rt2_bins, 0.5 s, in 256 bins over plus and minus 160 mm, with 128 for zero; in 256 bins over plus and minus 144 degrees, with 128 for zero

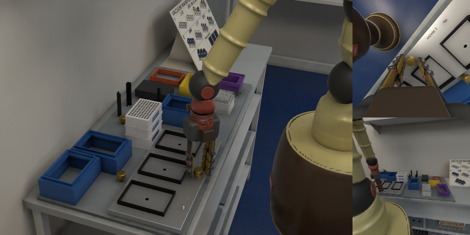R 440 101 927, 0 -1 -100, 89 46 0, 39. Base. Camera 443 1133 1752, 5 -84 -53, -100 -8 3

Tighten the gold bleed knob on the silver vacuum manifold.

0 128 128 128 128 128 128 214 128 128 128
